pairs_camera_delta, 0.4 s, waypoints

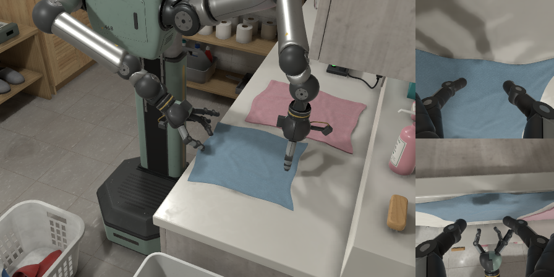R -10 0 1314, 72 66 21, 33 -59 74, 56, tips 0 -38 145, 23 103 128, 0 36 147, -23 103 128. L 239 55 1246, -4 80 60, -31 56 -77, 56, tips 0 38 145, 23 -103 129, 0 -36 146, -23 -103 129. Camera 1759, 3 -78 -62

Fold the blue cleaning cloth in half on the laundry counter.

R: position x=-1 y=+27 z=+14 rotation rx=-0.1 ry=+0.2 rz=-0.4 grip=-1 thumb thumb_x=+0 thumb_y=-1 thumb_z=+1 index index_x=+0 index_y=+0 index_z=+0 middle middle_x=+0 middle_y=+1 middle_z=+0 ring ring_x=+0 ring_y=+0 ring_z=+0 | L: position x=+1 y=+27 z=+19 grip=+1 thumb thumb_x=+0 thumb_y=+0 thumb_z=+0 index index_x=+0 index_y=+0 index_z=+0 middle middle_x=+0 middle_y=+0 middle_z=+0 ring ring_x=+0 ring_y=+0 ring_z=+0
